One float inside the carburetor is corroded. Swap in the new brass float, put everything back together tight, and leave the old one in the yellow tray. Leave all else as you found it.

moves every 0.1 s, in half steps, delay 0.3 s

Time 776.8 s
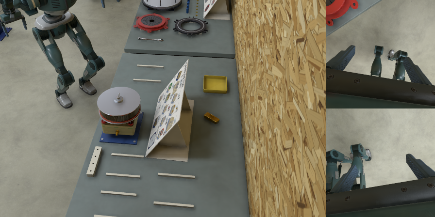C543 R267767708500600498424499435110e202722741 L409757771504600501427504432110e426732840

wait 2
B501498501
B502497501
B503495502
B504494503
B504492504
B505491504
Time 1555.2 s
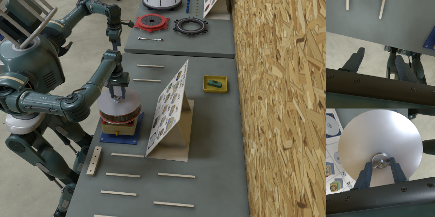C543 R446752537499600499401499514040e421701465 L439748622502600504491504401071e390711680

hold
R500500500500504500500
R500500500500508500500
R500500500500514500500
R500500500500520500500
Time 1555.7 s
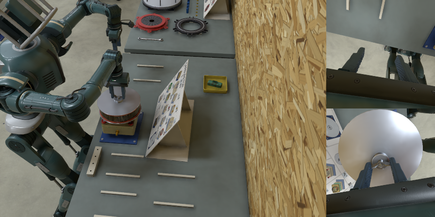C543 R446752537499600499401499516040e421701465 L439748622502600504491504401071e390711680

R500500500500524500500
R500500500500524500500
R500500500500518500500
R500500500500510500500
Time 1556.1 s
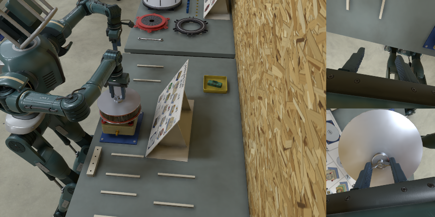C543 R446752537499600499404499527040e421700465 L439748622502600504491504401071e390711680

R500500500500504500500
R500500500500502500500
hold
hold
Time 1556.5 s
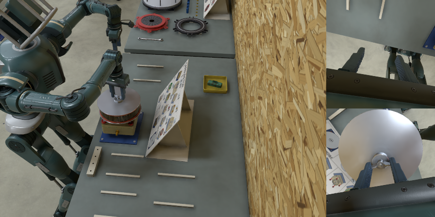C543 R446752537499600500408499539040e421700465 L439748622502600504491504401071e390711680

R500500500500504500500
R500500500500508500500
R500500500500514500500
R500500500500522500500
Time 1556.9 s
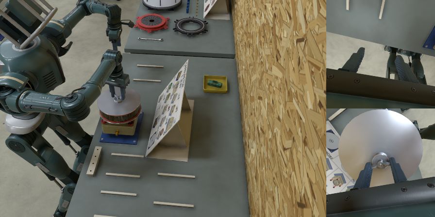C543 R446752537499600500409499541040e421700465 L439748622502600504491504401071e390711680

R500500500500524500500
R500500500500524500500
R500500500500518500500
R500500500500510500500
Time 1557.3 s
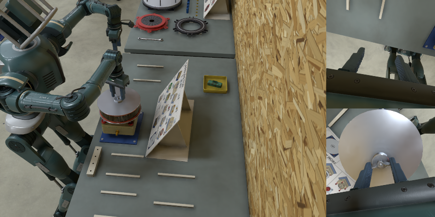C543 R446752537499600500415499552040e421700465 L439748622502600504491504401071e390711680

hold
R500500500500502500500
hold
hold
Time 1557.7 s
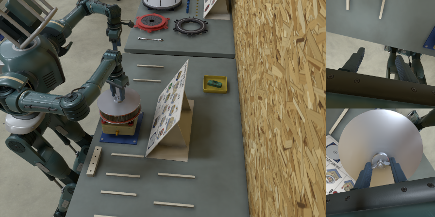C543 R447752537499600500421499561040e421699465 L439748622502600504491504401071e390711680

R500500500500504500500
R500500500500508500500
R500500500500514500500
R500500500500522500500
R500500500500524500500
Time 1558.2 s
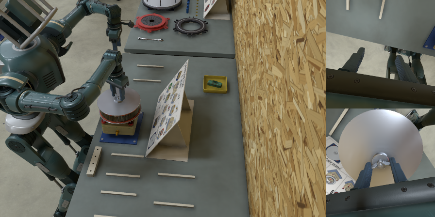C543 R447752537499600500422499563040e421699465 L439748622502600504491504401071e390711680

R500500500500524500500
R500500500500518500500
R500500500500510500500
R500500500500506500500
